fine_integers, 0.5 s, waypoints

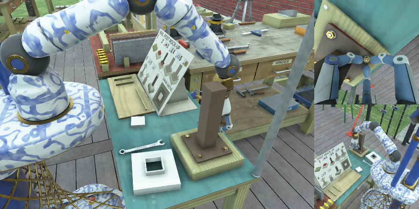R 592 -109 820, -7 1 -100, 99 14 -7, 20, tips 0 -18 133, 15 9 132, -15 9 133. Base. Camera 224 -611 1349, 25 78 -57, 95 -31 -2
59182,-10949,81976,-20189,-23336,628,1999,0,-1829,13271,1538,903,13245,-1526,926,13250,0,0,0

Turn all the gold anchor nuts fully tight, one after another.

59110,-11058,81083,-20219,-23353,616,1970,0,-1830,13272,1571,855,13238,-1467,935,13244,31,-15,1
